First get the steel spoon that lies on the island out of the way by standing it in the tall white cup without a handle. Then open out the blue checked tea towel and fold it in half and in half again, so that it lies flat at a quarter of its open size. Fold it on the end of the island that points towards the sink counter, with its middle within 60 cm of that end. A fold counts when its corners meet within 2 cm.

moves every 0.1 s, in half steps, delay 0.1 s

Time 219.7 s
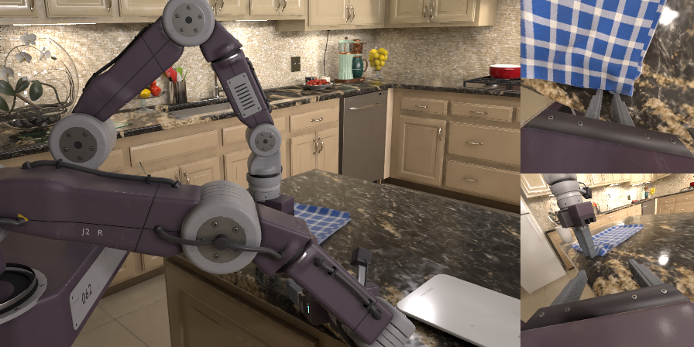C517 R523613451479526594598500522088e488556382 L501620482500600501584500446016e468497477

L491502504499500502493
L491502504500500500494
L492502502
L493502501
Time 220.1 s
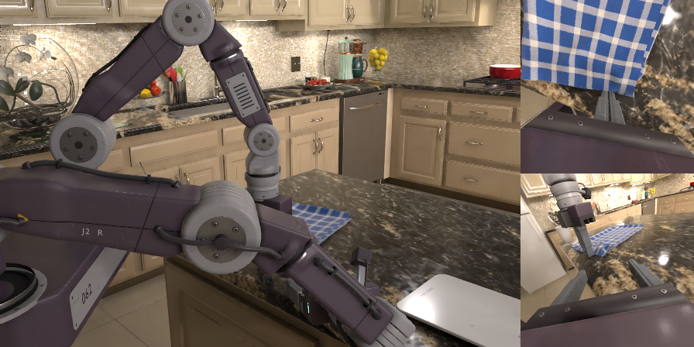C517 R523613451479526594598500522088e488556382 L500620483500600500584500446002e468497478

hold
hold
L496500500
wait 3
L503500495
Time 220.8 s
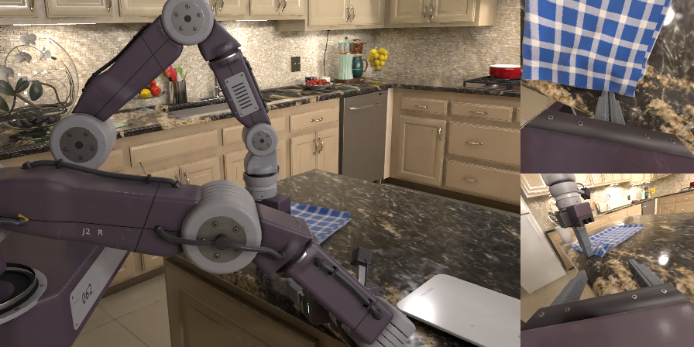C517 R523613451479526594598500522088e488556382 L499620483500600500584500446001e468496478

L509502489
L515502485
L516500484
L516500484
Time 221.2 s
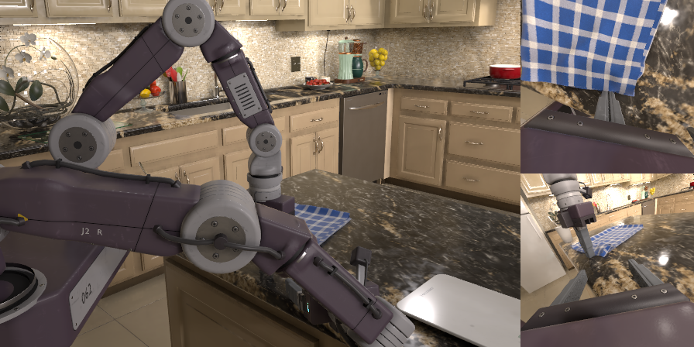C517 R523613451479526594598500522088e488556382 L502620481500600501584500446001e469498476

L513502484
L508500490
hold
hold
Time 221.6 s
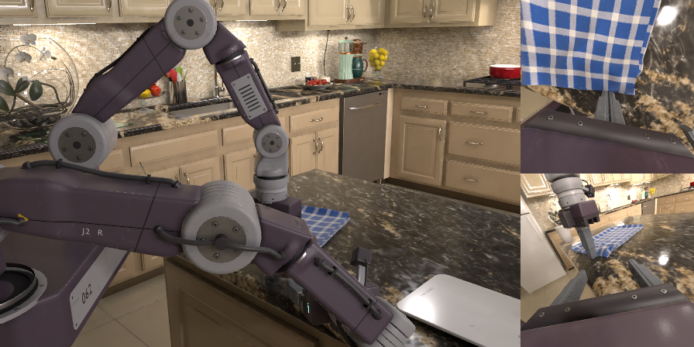C517 R523613451479526594598500522088e488556382 L504620479500600501584500446001e470498475

hold
L500492500
L499482502
L500476504500500500495
L498474508
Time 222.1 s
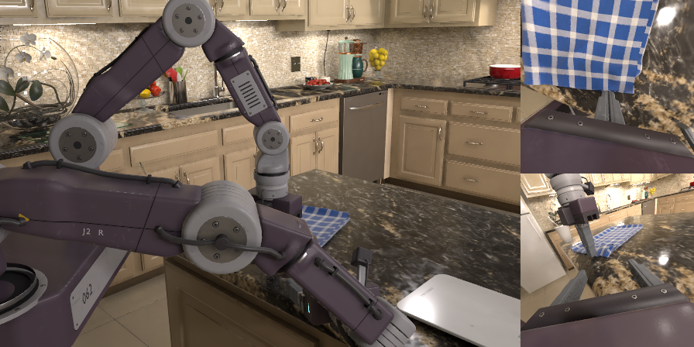C517 R523613451479526594598500522088e488556382 L504617479500600500584500446001e468497475

L499472511
L499474511
L499484506
hold
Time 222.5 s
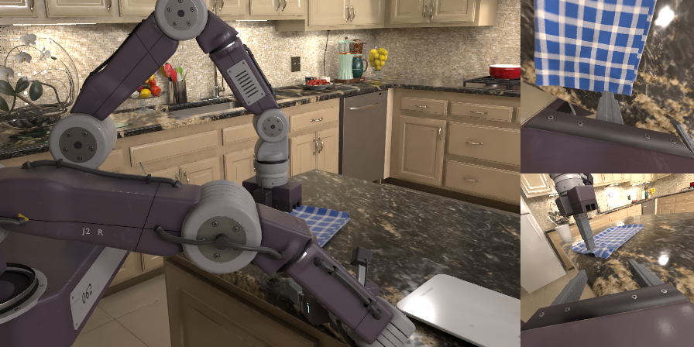C517 R523613451479526594598500522088e488556382 L504613481500600500584500446000e465494476

hold
hold
L489506496500500500539
L482514492
L487522495
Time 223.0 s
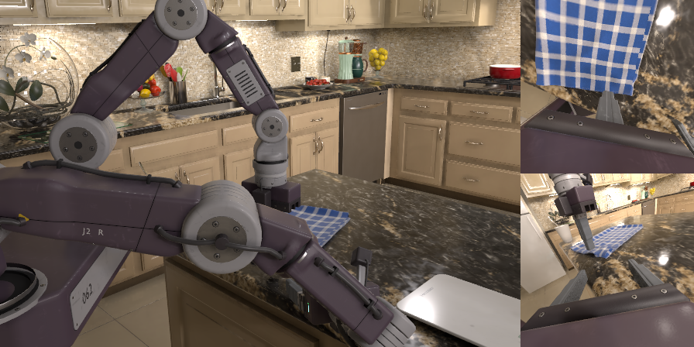C517 R523613451479526594598500522088e488556382 L503614481500600500584500446018e466494476

L496526500
L499526502
L500522500
L498512499
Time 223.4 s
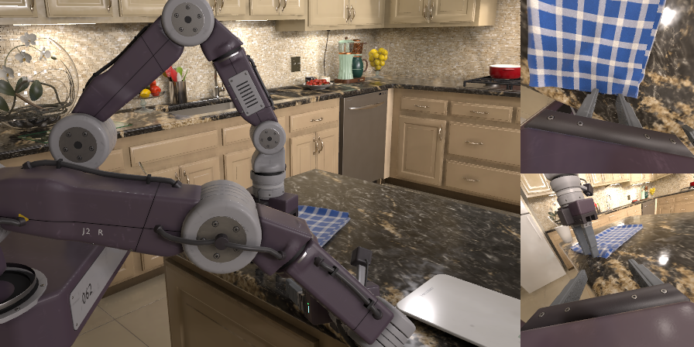C517 R523613451479526594598500522088e488556382 L503620481500600500584500446039e469497476

L496504500500502500490
L495504502
L495504502500500500490
L494504503500500500491
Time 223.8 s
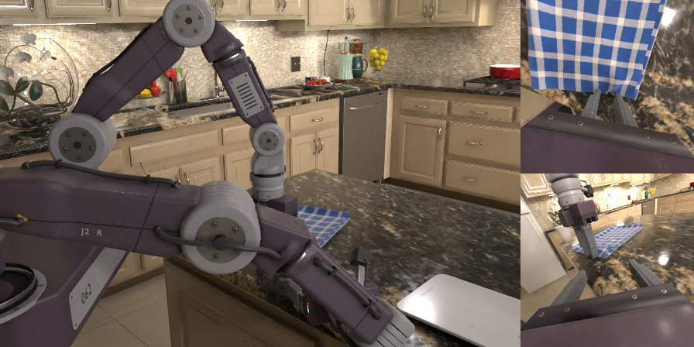C517 R523613451479526594598500522088e488556382 L502620481500600501584500445030e469497476

L493504505499500502490
L493504505499500502490
L494504503500500500490
L494504503500500500490
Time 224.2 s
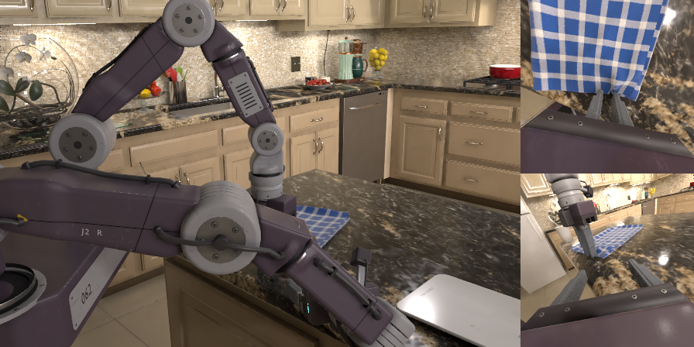C517 R523613451479526594598500522088e488556382 L502620482500600501584500445010e469497477

L495504504500500500495
L495504504499500502495
hold
hold
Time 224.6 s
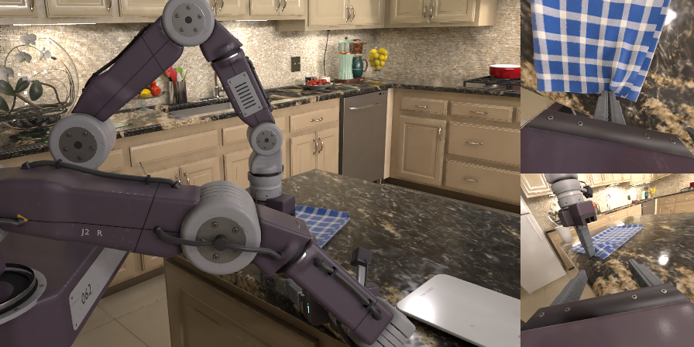C517 R523613451479526594598500522088e488556382 L501620482500600500584500445002e469497477

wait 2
L497496501
L497486501
L498478503
L499474506
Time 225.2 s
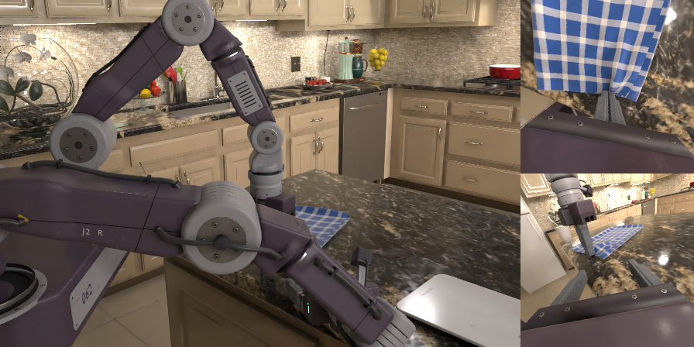C517 R523613451479526594598500522088e488556382 L501618483500600500584501445002e467496477

L498482503
hold
L498498499
hold
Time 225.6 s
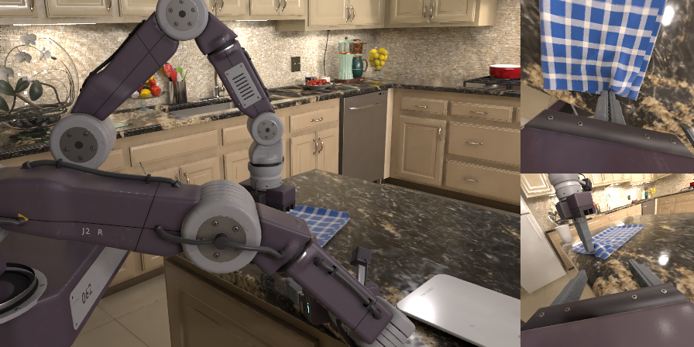C517 R523613451479526594598500522088e488556382 L501615483499600500584501445002e466495478

hold
L494506499
L491512500501500498514
L493512501
L497506498500500500532
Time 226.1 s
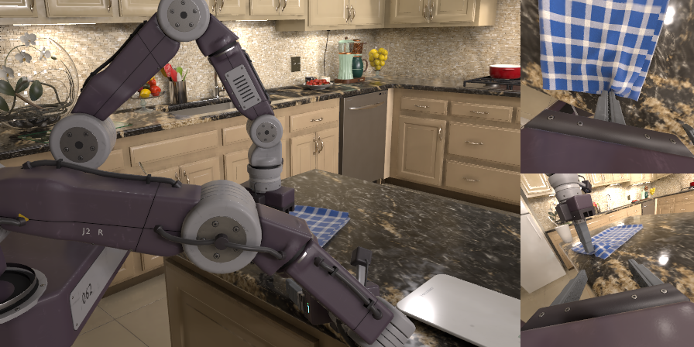C517 R523613451479526594598500522088e488556382 L501617483500600500584500445002e467495478

L497498496
L498490492500500500513
L495478488
L496470486500496500500
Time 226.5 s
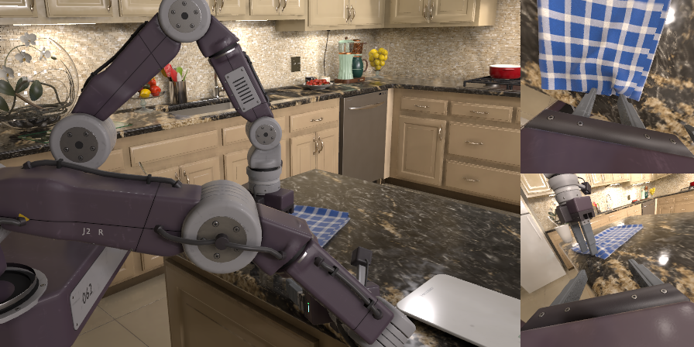C517 R523613451479526594598500522088e488556382 L500616482500600500584501445047e465494477

L504474489500484500500
L510480494500468500500
L517488498500452500500
L523492497500442500500
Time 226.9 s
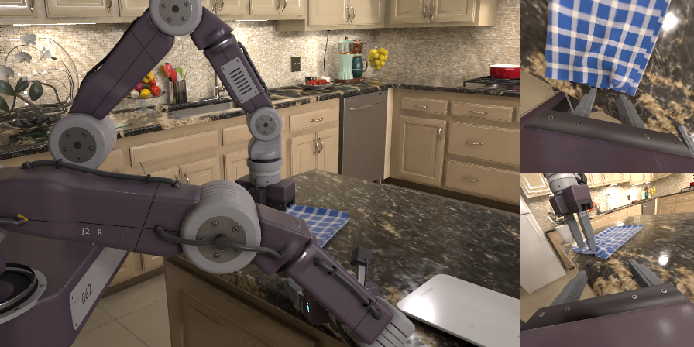C517 R523613451479526594598500522088e488556382 L502611481500600500592501460047e464493476

L525496496500434500500
L527498497500428500500
L527502497501424498500
L528504495501422498500
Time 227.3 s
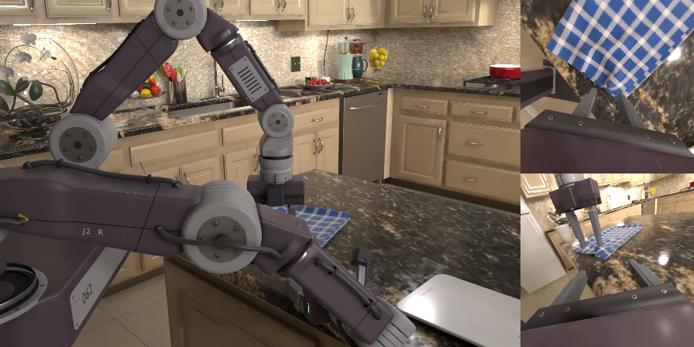C517 R523613451479526594598500522088e488556382 L508611480499600500600501509047e467495475

L530504496501422498500
L529506498501424498500
L524510497498430499500
L523512497498436499500
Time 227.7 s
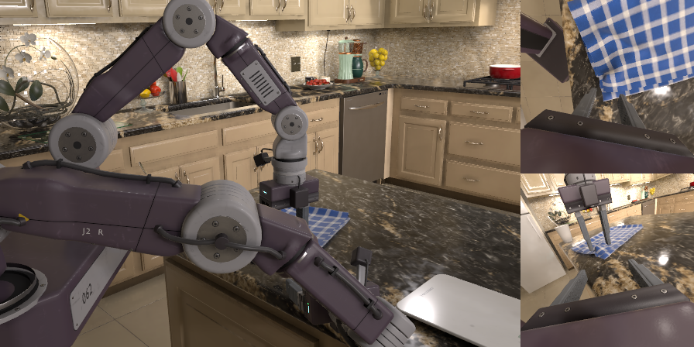C517 R523613451479526594598500522088e488556382 L514613480499600500579501561047e471499475

L520514497501446498500
L514516499501460498500
L505510498501478498500
L501502498
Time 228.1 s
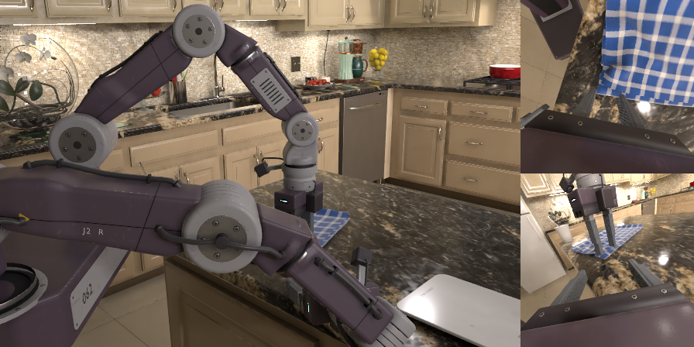C517 R523613451479526594598500522088e488556382 L518616479499600500553501585047e474502475

hold
L498498499500500500500
hold
hold
L495502504509498517500
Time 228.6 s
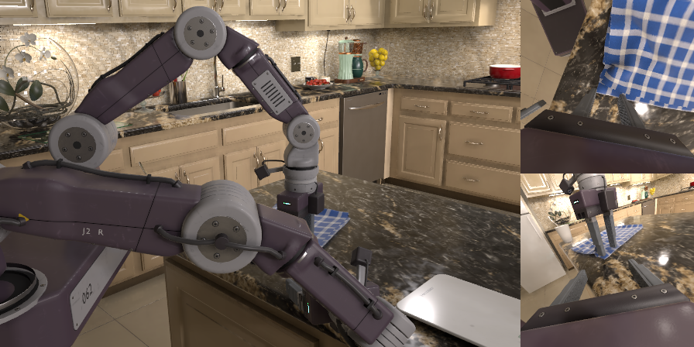C517 R523613451479526594598500522088e488556382 L518616479500600500552500586047e474503475

L490504510518498533500
L490504515524498539500
L491504516525498537500
L493510508516498525500
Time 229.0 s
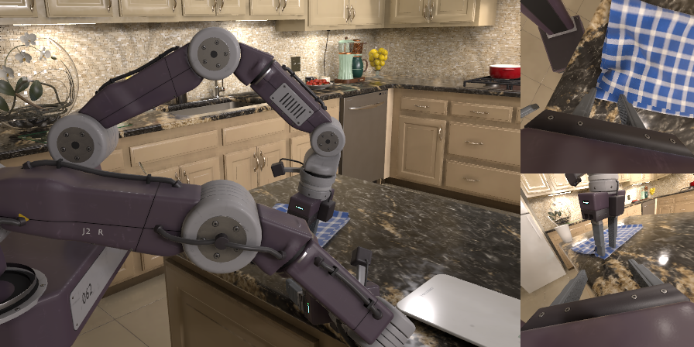C517 R523613451479526594598500522088e488556382 L517617482474596514550501587047e482515471

L495516502
L495510502502500501500
L496504503501500498490
L498504503
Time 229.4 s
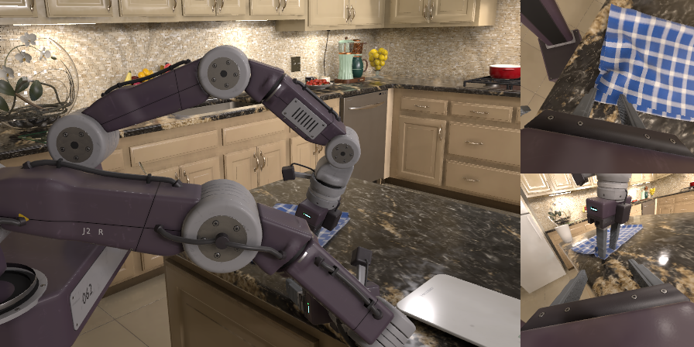C517 R523613451479526594598500522088e488556382 L517619482470594517549500587046e484519470

L502504505499500502490
L502504508499500502492
L502504508498500499490
L502504508498500499490
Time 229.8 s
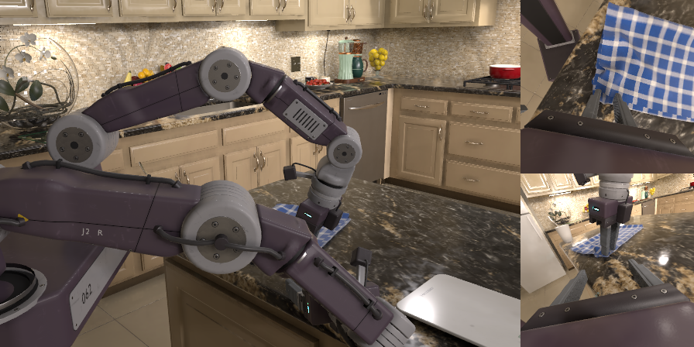C517 R523613451479526594598500522088e488556382 L517619484470594517549500587026e484520471

L502504508498500499490
L502504508500500500492
L504504509500500500492
L502504508500500500495
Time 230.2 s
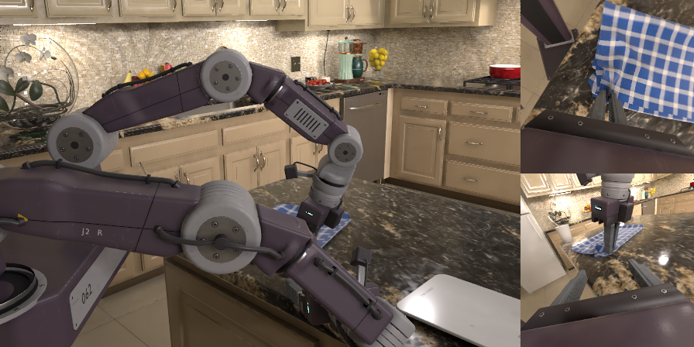C517 R523613451479526594598500522088e488556382 L518619485470594517549500587007e485521472

L501504507
hold
L500502504
hold
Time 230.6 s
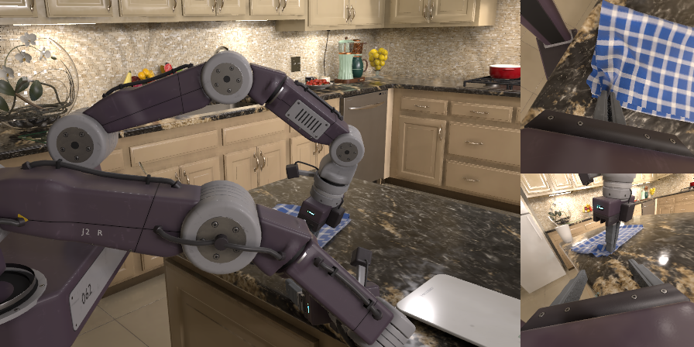C517 R523613451479526594598500522088e488556382 L519619486470594517549500587004e485522472

L497502501498500499490
L497502501
hold
hold
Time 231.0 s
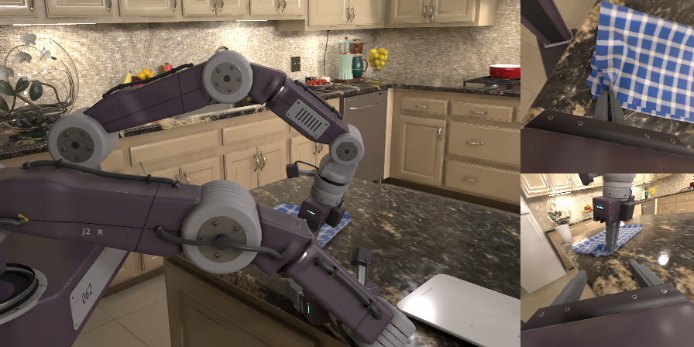C517 R523613451479526594598500522088e488556382 L519619486470594517549500587004e485521473

L496494503497500496500
L495484504496500491500
L495474509487500479500
L493468512478500465500
L490464517472500455500
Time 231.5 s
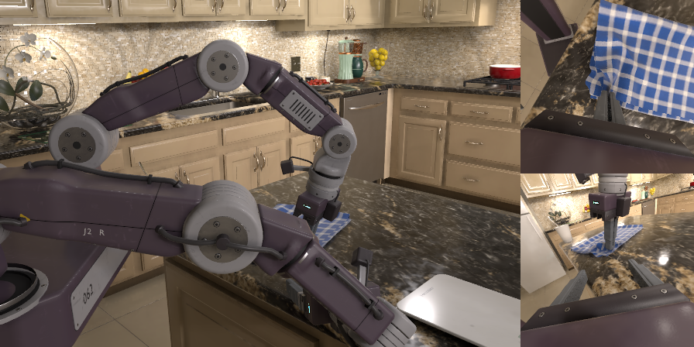C517 R523613451478526594598500522088e488556382 L519616488481598510549500587003e478509477

L488462521471500449500
L489462524471500449500
L491466525472500455500
L493472521479500463500
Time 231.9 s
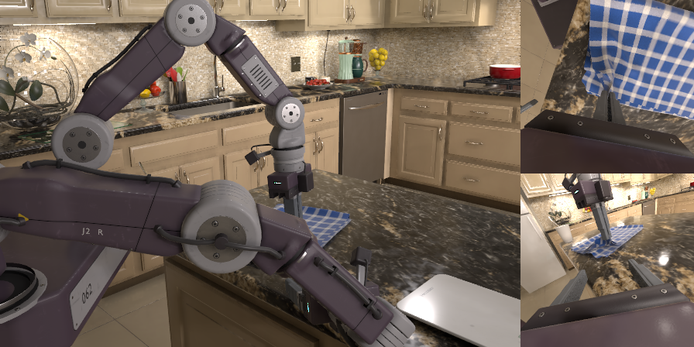C517 R523613451478526594597500522088e488556382 L517608492517598490549501587003e463494487

L496480516485500473500
L498488508493500484500
hold
hold
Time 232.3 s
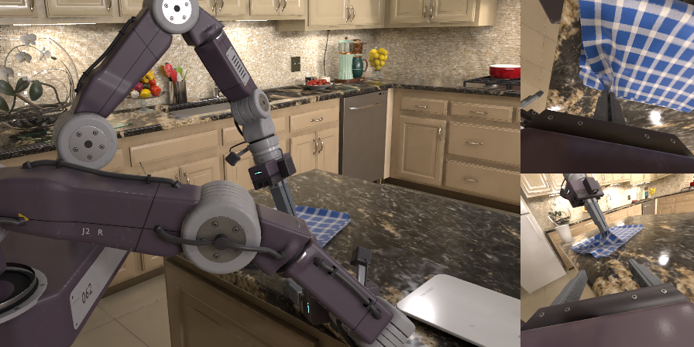C517 R523613451479526594598500522088e488556382 L516605496533593482549500587003e458492490

hold
hold
hold
L497500496
hold
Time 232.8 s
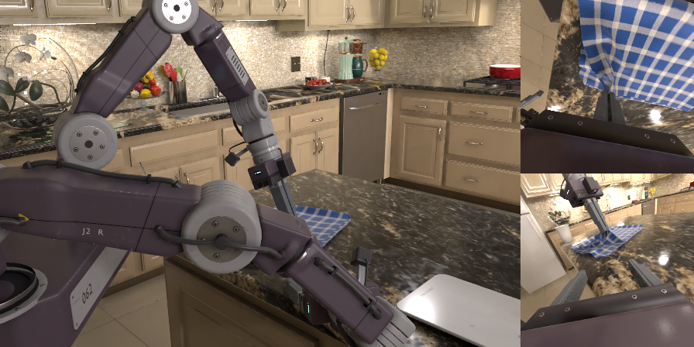C517 R523613451479526594598500522088e488556382 L516605495533593482549500587003e458492490

L497498496
hold
hold
R490492515483504497460 L497498505490500506500
R479486530468510496460 L498498512480500512500
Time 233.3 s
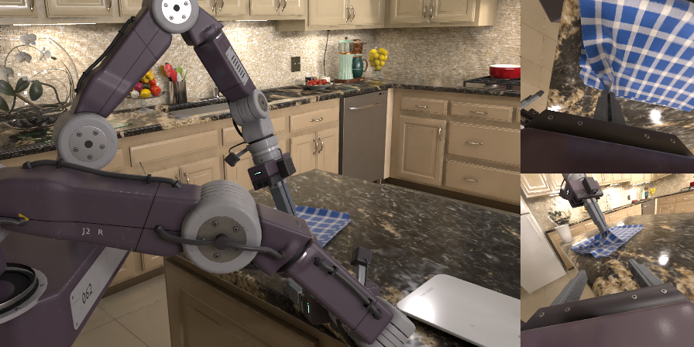C517 R522613452480530593598500521088e488551384 L516605495531593479549503587003e459492491

R468482537459512496460 L497496519473500515500
R465482538455512495500 L497496519472500514500
R466482536455512495485 L495496518473500515500
R468482533455512495500 L496496516473500515500
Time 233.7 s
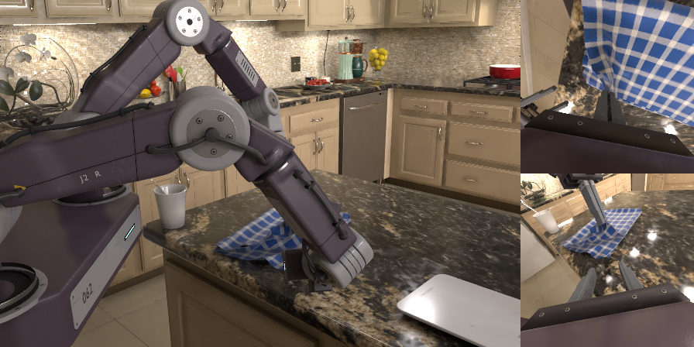C517 R516609461491558581599502510048e481523394 L515604500521590461548526584003e462500500

R469480531456512496500 L498494515473500515500
R468480533456512496500 L498494515473500515500
R472488537464520498500 L497496510481500510500
R478500540476528503500
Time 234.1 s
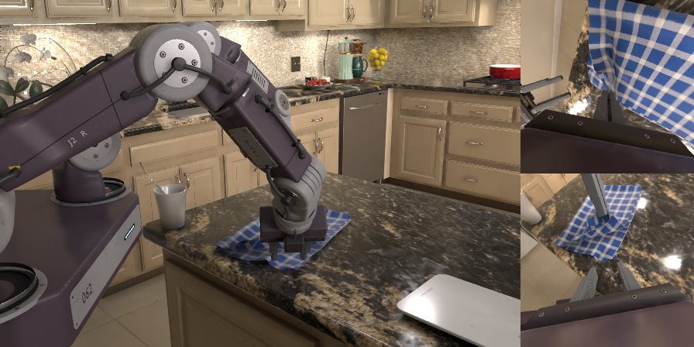C517 R510606468501579561600501498044e469508405 L515604503512583445544545578003e466510508

R480508539481532505500
R479510538481534505500
R479508541483536506500
R479508541484536505500
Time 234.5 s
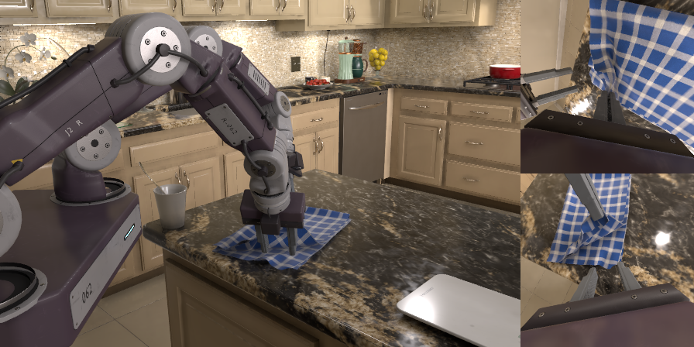C517 R506608477511587548596503474044e462507414 L515604503512583445544545577003e466510508

R478510543484534505500
R479510541484534505500
R487516523484534505500
R496524503486530504500
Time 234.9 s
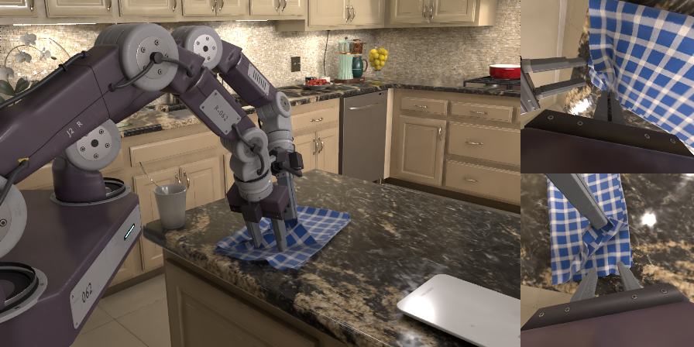C517 R503611485517593533587501451044e457511423 L515604503512583445544545577003e466510508

R498520495492518502500
R498508495
hold
hold
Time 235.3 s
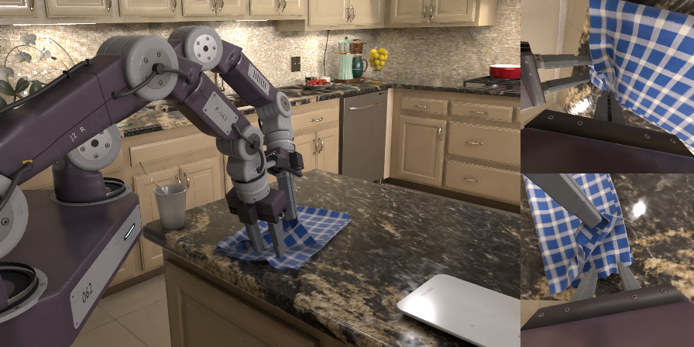C517 R503614485519594528583500444044e457513425 L515604503512583445544545577003e466510508

hold
hold
hold
R497500498
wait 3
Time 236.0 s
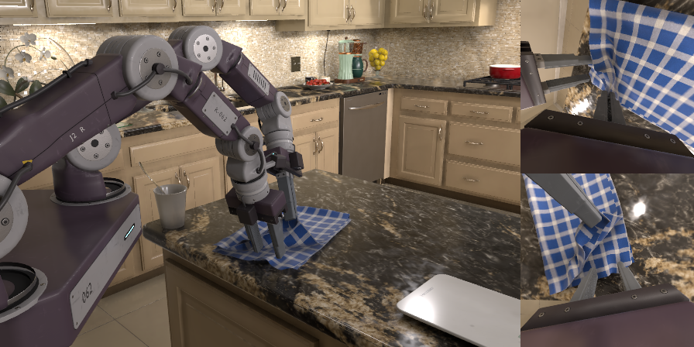C517 R503614485519594528583500444044e456513425 L515604503512583445544545577003e466510508

R500512500
R501526503
R501528503
R500518500
R498508499
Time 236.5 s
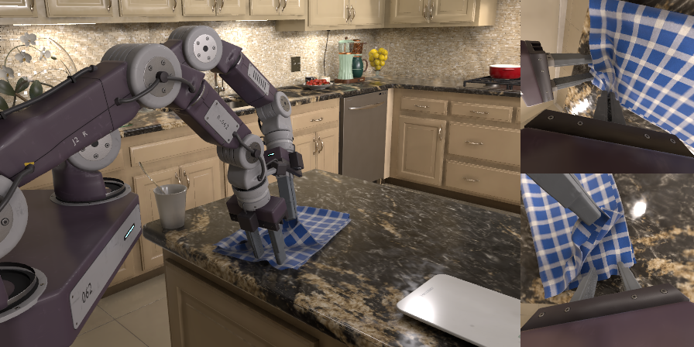C517 R503619486519594528583500444044e458517427 L515604503512583445544545578003e466510508

R497504498500500500490
R494504499
R493504501500500500490
R490504501
